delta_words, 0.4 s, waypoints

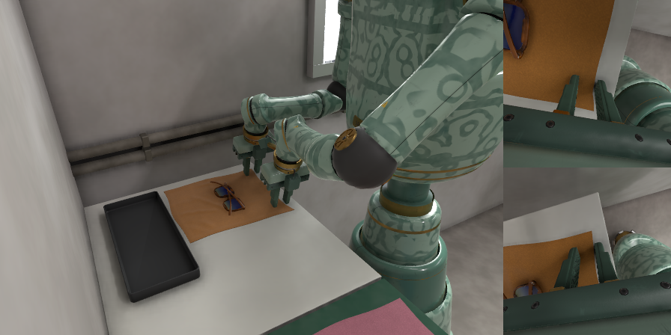R -24 533 970, -12 96 24, 91 1 42, 23. L 50 533 803, -12 97 23, 91 2 42, 25. Base. Camera 548, -2 48 88, 100 4 0

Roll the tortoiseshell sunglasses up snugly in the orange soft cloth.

R left 8 down 1 near 3 tipright 1 close 18 L left 7 down 1 near 4 tipright 1 close 19
